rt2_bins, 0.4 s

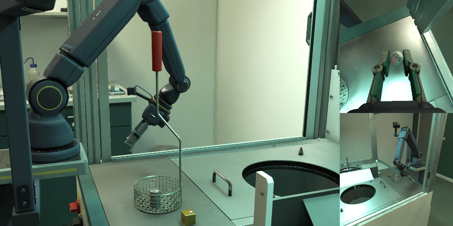R 340 179 99, -59 22 -78, 35 94 0, 24. Camera 107 -867 425, 31 92 -22, 95 -32 0

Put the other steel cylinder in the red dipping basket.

0 141 104 130 128 128 183 254
